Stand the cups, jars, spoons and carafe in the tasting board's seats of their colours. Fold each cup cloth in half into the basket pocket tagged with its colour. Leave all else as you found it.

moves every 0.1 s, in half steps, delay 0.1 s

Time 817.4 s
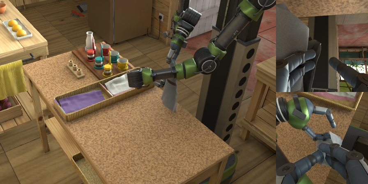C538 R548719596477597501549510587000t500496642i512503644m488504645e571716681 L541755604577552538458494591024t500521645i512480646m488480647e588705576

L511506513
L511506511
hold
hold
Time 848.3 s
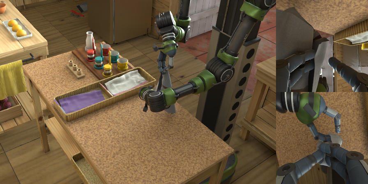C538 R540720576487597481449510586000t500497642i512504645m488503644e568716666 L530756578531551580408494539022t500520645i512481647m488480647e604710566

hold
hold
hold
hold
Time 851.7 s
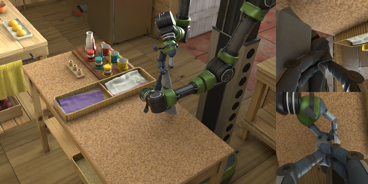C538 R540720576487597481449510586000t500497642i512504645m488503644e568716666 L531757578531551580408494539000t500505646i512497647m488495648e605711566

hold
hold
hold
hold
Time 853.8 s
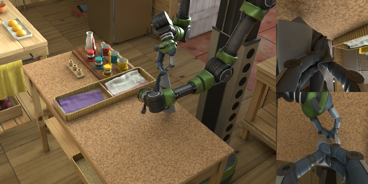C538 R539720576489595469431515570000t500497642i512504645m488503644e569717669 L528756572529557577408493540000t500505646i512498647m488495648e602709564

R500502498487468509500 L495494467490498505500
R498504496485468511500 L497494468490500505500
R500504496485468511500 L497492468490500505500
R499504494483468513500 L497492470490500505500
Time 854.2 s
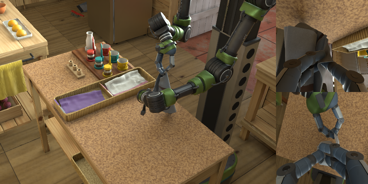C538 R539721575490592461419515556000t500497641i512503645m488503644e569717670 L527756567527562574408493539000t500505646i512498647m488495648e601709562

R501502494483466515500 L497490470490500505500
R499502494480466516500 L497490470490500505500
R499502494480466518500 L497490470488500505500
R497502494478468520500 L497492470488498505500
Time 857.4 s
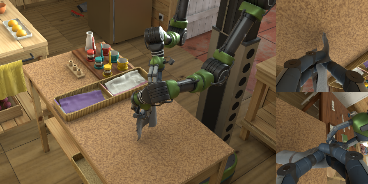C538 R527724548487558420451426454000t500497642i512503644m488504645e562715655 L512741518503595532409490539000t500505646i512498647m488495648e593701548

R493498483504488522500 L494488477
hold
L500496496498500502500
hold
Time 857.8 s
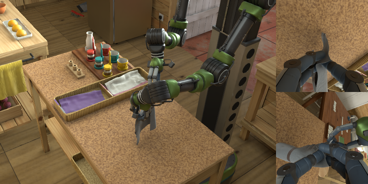C538 R526724545486559420463422449000t500497642i512503644m488504645e561714652 L511739514501596529409490539000t500505646i512498647m488495648e592700547

R502498502
hold
hold
hold
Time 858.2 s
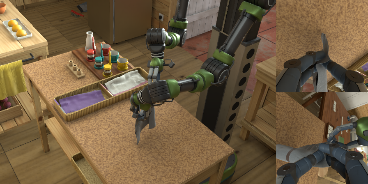C538 R526724545486558420463422449000t500497642i512503644m488504645e561714652 L511739514501596528409489539000t500505646i512498647m488495648e592700547

hold
hold
hold
hold
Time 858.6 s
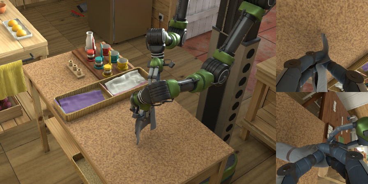C538 R526724545486558420463422449000t500497642i512503644m488504645e561714652 L511739514501596528409489539000t500505646i512498647m488495648e592700547

hold
hold
hold
hold
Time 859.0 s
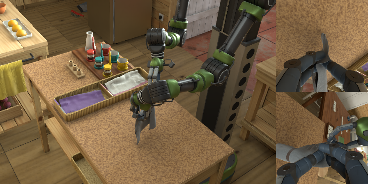C538 R526724545486558420463422449000t500497642i512503644m488504645e561714652 L511739514501596528409489539000t500505646i512498647m488495648e592700547

hold
hold
R499498492501496508500 L497494492496500502500
R497498484504490518500 L494488481494500503500
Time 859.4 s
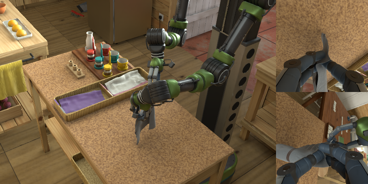C538 R526724545486558420464422449000t500497642i512503644m488504645e561714652 L511739514501596528409489539000t500505646i512498647m488495648e592700547

R496498476508486525500 L493484471491498505500
R496498474509484529500 L493482465490498505500
R495498471511484529500 L493482465490498505500
R495496471513484529500 L493482465490500503500
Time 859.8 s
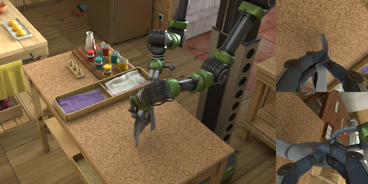C538 R525724541484560421478420444000t500497642i512503644m488504645e561713648 L510737509498597524409489539000t500505646i512498647m488495648e592699545

R494496473513484529500 L491484465490500503500
R494496473513484529500 L491484465490500505500
R494498473515484529500 L491482465491498505500
R494496473515484529500 L493480467491498505500
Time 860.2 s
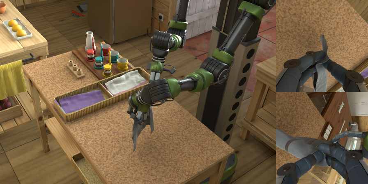C538 R524724537481563425496423437000t500497642i512503644m488504645e560711643 L508735503496598519409489540000t500505646i512498647m488495648e590697543

R496496474515484529500 L495480467491498505500
R496496474516484528500 L495480467490498503500
R496494474518484528500 L497480468490500503500
R496494474518484526500 L497482470492500503500
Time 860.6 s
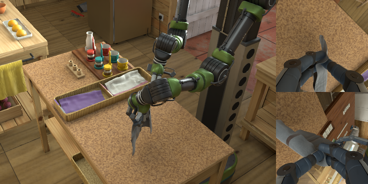C538 R523724532478566429513430430000t500497642i512503644m488504645e560709637 L507732497493599514409488539000t500504646i512498647m488495648e589695541

R496494476520482526500 L497484470492500503500
R496494476522480524500 L497482472492498503500
R496494478524480522500 L497482472491498505500
R498494478524478522500 L498482474
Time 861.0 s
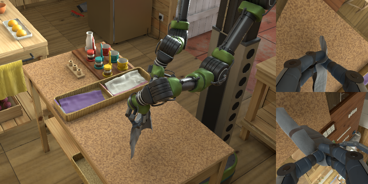C538 R522723528475571434530441425000t500497642i512503644m488504645e560706630 L506729492492599510409488539000t500504646i512498647m488495648e588693539

R498494478524478520500 L498484476494500503500
R500494480524476520500 L498484478494500503500
R500492480522476518500 L498484480492500503500
R502492482522474518500 L498482480492498503500
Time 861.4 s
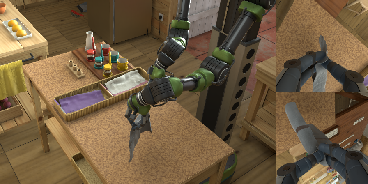C538 R521723524475577441545456422000t500497642i512503644m488504645e560702623 L505727487489599507409488539000t500504646i512498647m488495648e588692537

R500492482520474518500 L498482480
R500490482521472516500 L500482480494498503500
R499492484521470514500 L500484480
R501492484519470512500 L502486480494500503500
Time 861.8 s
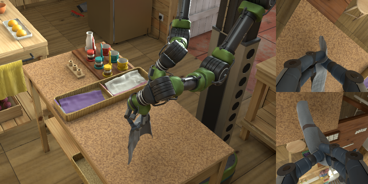C538 R521722520476582447560469426000t500497642i512503644m488504645e561699618 L505725484487599503409487539000t500504646i512498647m488495648e588690535

R501492486519470512500 L500484480494500501500
R501490486517470510500 L502484480494500501500
R501490488517470508500 L500484482494500501500
R501492488518470506500 L499486484
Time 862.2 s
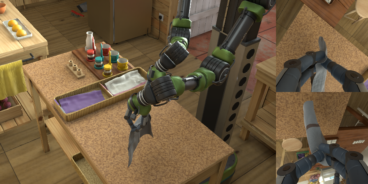C538 R521721518480586453573481434000t500497642i512503644m488504645e560696614 L505723480486599500409487539000t500504646i512498647m488495648e587689534

R499490490516472503500 L499488486496500502500
R499492492514472501500 L499488486496500502500
R501492492512474501500 L501490488
R501492494512476499500 L501490490496498502500
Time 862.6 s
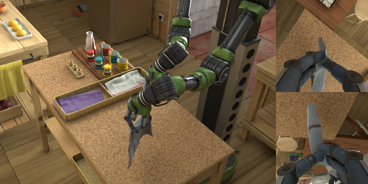C538 R521720516486590458583488445000t500497642i512503644m488504645e560694611 L504721477486599498409488540000t500504646i512498647m488495648e587688532

R501494494512478499500 L501490492
R501494494510480499500 L503490492
R501494494508482499500 L503492494498500502500
R500494496508484497500 L502494496
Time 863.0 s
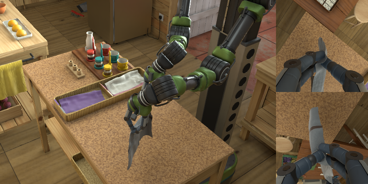C538 R521719514491592462589490455000t500497642i512503644m488504645e559691609 L504720475485599497409488539000t500504646i512498647m488495648e587687532

R500494498506488497500 L502494498
R502496498506490497500 L500494498
R502496500504492498500
hold
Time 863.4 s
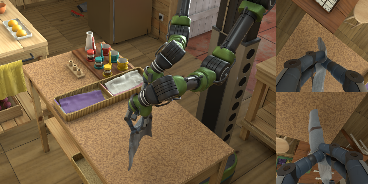C538 R522719513495594466592490461000t500497642i512503644m488504645e558690607 L505719474484599496409487539000t500504646i512498647m488495648e587687531

L502498502
hold
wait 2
R500498504
R499498506 L499496506
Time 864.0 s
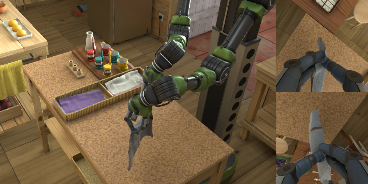C538 R522719513496594466592490462000t500497642i512502644m488504645e557689607 L505719474484599496409487539000t500504646i512498647m488495648e587687531

hold
hold
R500498504
hold
hold
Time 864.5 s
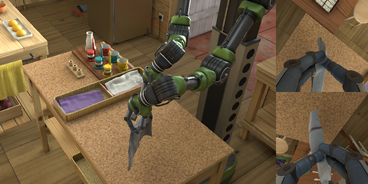C538 R522719513496594466592490462000t500497642i512503644m488504645e557689607 L504719474484599496409487539000t500504646i512498647m488495648e587687531

hold
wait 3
R499498506504500498500 L499498506
R497498510506500497500 L495500508498500500500
R495498514510498495500 L491500511
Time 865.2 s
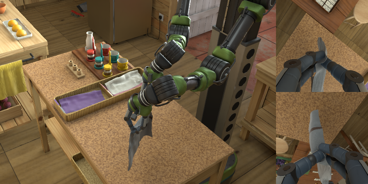C538 R522719513496594467592490462000t500497642i512503644m488504645e557689607 L504719474484599496409487539000t500504646i512498647m488495648e587687531

R492500517512498495500 L489502513
R490500519516498495500 L489502515
R490502521519498494500 L486502517498500498500
R490502521521498494500 L486502517
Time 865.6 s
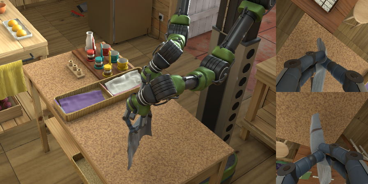C538 R520719516499596473592490462000t500497642i512502644m488504645e556687606 L503720475484599496409487539000t500504646i512498647m488495648e586687532

R490504521521498494500 L486502517
R488502523521498494500 L488502517
R488502523519498492500 L488502519498500498500
R488502523519498492500 L488502519
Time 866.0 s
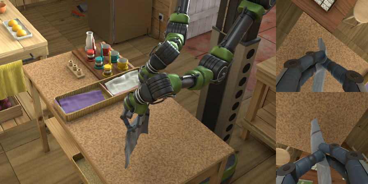C538 R519720519503599484592491462000t500497642i512502644m488504645e554684603 L501720477486599495409489539000t500504646i512498647m488495648e585687533

R490502521519498494500 L486500519
R490502521519498494500 L488500517
R490504521516498495500 L489500515500500498500
R490502517512498495500 L493502511
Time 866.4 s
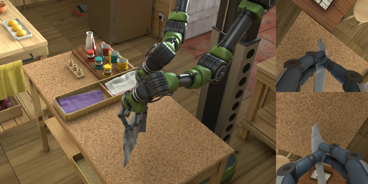C538 R517721522507600494592491462000t500497642i512502644m488504645e552681601 L499721480486599494409490540000t500504646i512498647m488495648e584687534

R493502513510500497500 L493502509
hold
R499498508504500498500
L499498506
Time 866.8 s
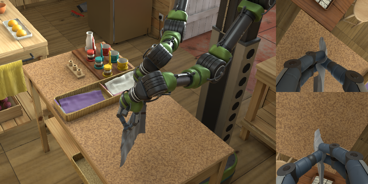C538 R516721524509600501592492462000t500497642i512502644m488504645e550679599 L497722481487599495409490540000t500504646i512498647m488495648e583687535

hold
hold
hold
hold
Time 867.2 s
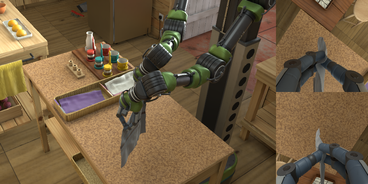C538 R516721524510599502592491462000t500497642i512502644m488504645e550678599 L497722481487599495409490540000t500504646i512498647m488495648e583687535

hold
hold
hold
hold
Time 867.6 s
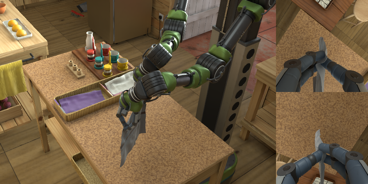C538 R516721524510599502592491462000t500497642i512502644m488504645e550678599 L497722481487599495409490540000t500504646i512498647m488495648e583687535

hold
hold
hold
hold
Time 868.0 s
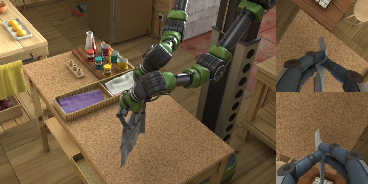C538 R516721524510599502592491462000t500497642i512502644m488504645e550678599 L497722481487599495409490540000t500504646i512498647m488495648e583687535

hold
hold
hold
hold
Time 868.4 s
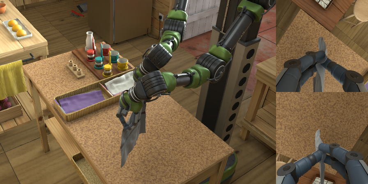C538 R516721524510599502592491462000t500497642i512502644m488504645e550678599 L497722481487599495409490540000t500504646i512498647m488495648e583687535

hold
hold
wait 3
R507486495498498502500 L509484495
R511472485 L515472485500498498500
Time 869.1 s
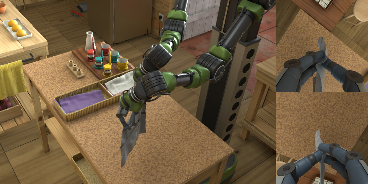C538 R516721524510599502592491462000t500497642i512502644m488504645e550678599 L497722481487599495409490540000t500504646i512498647m488495648e583687535

R520458476498496504500 L524456476
R527448470498494504500 L531448471502498498500
R529440466495492506500 L533440465504498498500
R531434465495492506500 L534434461504496496500
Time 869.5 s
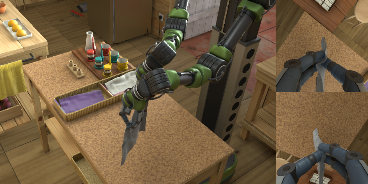C538 R519715520508600500593493465000t500497642i512502644m488504645e552675597 L501715477488599495408491539000t500504646i512498647m488495648e583685533

R533432463495492506500 L536430461504496496500
R533428463495492506500 L536428459504496496500
R531426463495492506500 L536426461
R529426464495492506500 L536424461504496496500
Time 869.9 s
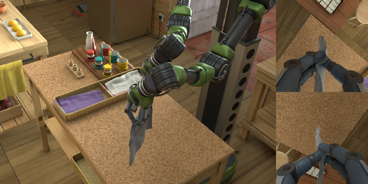C538 R524704513505600499595495469000t500497642i512502644m488504645e554669592 L506705470490599498407491537000t500504646i512498647m488495648e583680527

R527428468496492504500 L535426465
R525428470496492504500 L533428467
R522428476498494504500 L527430472502498498500
R520426480498494504500 L524428476502498498500
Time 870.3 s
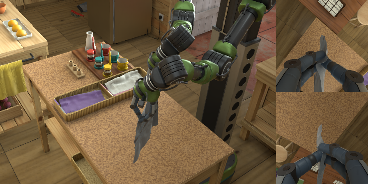C538 R528693507502600497596497473000t500497642i512502644m488504645e557661587 L511694464491600499407492535000t500504646i512498647m488495648e583674521

R518422482 L520424476502498498500
R518418482498494502500 L520420478502498498500
R516416483500494502500 L518416478
R515416485500494504500 L518414480500498498500
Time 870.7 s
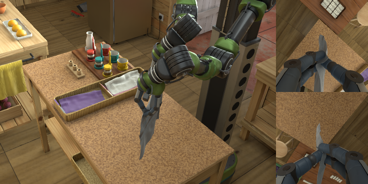C538 R530681503501600496597498476000t500497642i512502644m488504645e558653584 L514682459492600501406492534000t500504646i512498647m488495648e583667516

R515418487 L518416482500498498500
R515420489500496502500 L517418485500498498500
R513426491498496502500 L517424487502498498500
R511434491498496502500 L513430489
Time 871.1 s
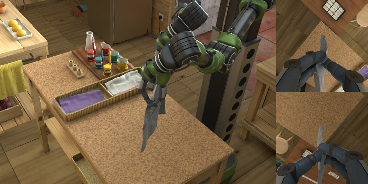C538 R532668500500600496598500478000t500497642i512502644m488504645e560642581 L517669456493600501406493533000t500504646i512498647m488495648e582658511

R509444493498496502500 L511442491
R509454495 L509452495500498498500
R506470501 L506468499
hold
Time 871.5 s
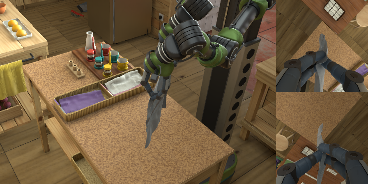C538 R534660498499600495598500480000t500497642i512502644m488504645e561633579 L519660454494600502406493532000t500504646i512498647m488495648e582651508

hold
R499496506 L502496504
hold
hold
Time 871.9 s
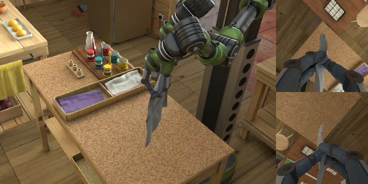C538 R534658498499600495598500480000t500497642i512502644m488504645e561632579 L519659453494600502405494532000t500504646i512498647m488495648e582649508

hold
B500499495
B499496484
B498493471
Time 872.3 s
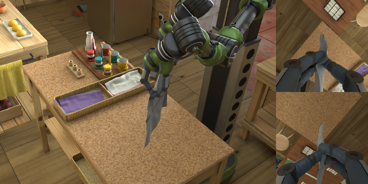C538 R533658499499600495598500479000t500497642i512502644m488504645e561631579 L517659454494600502406494533000t500504646i512498647m488495648e581649508

R495496512500500500500 B497489459
R495496514 B496486447
B495484438
B495483431
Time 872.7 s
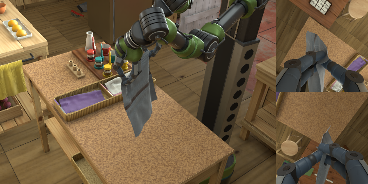C538 R513658516498600496594501466000t500497642i512503644m488504645e553632591 L492659475494600503411494545000t500504646i512498647m488495648e564649518

B494481426
B494481423
B494481423
B494482426
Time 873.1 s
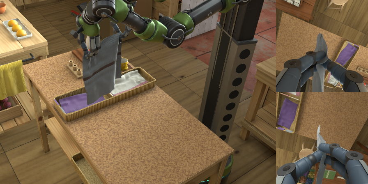C538 R486658551497600496584500446000t500497642i512503644m488504645e542631614 L457659515495600504423494564000t500504646i512498647m488495648e538649540

B494482431
B495484438
B496487447
B497490458
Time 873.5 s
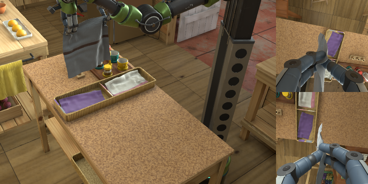C538 R470658587497600497572500431000t500497642i512503644m488504645e537631638 L434659557496600504437494578000t500504646i512498647m488495648e517649566

B498493471
B499496485
hold
hold
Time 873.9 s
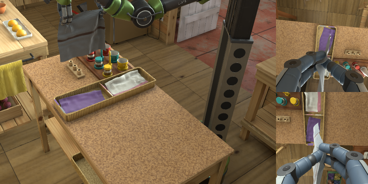C538 R466658600496600497567500426000t500497642i512503644m488504645e536631648 L427659574496600505443494582000t500504646i512498647m488495648e510649579

hold
hold
hold
hold
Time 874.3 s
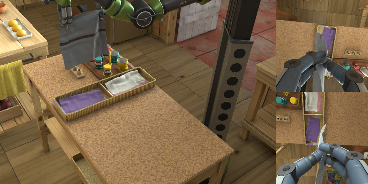C538 R466658599496600497567501426000t500497642i512503644m488504645e536631648 L427659572496600505443494582000t500504646i512498647m488495648e510649579

hold
hold
hold
hold
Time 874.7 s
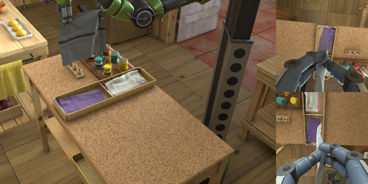C538 R466658600496600497567500426000t500497642i512503644m488504645e536631648 L427659573496600505443494582000t500504646i512498647m488495648e510649579

hold
hold
hold
hold
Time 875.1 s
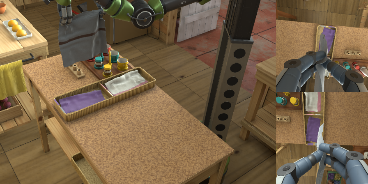C538 R466658599496600497567501426000t500497642i512503644m488504645e536631648 L427659573496600505443494582000t500504646i512498647m488495648e510649579

hold
hold
hold
L504498502
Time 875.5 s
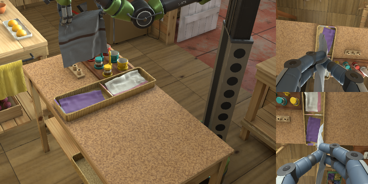C538 R466658600496600497567501426000t500497642i512503644m488504645e536631648 L427659573496600505443494582000t500504646i512498647m488495648e510649579

hold
hold
hold
hold
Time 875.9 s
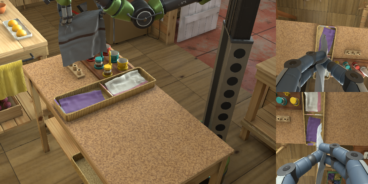C538 R466658600496600497567500426000t500497642i512503644m488504645e536631648 L427659573496600505443494582000t500504646i512498647m488495648e510649579

hold
hold
hold
hold
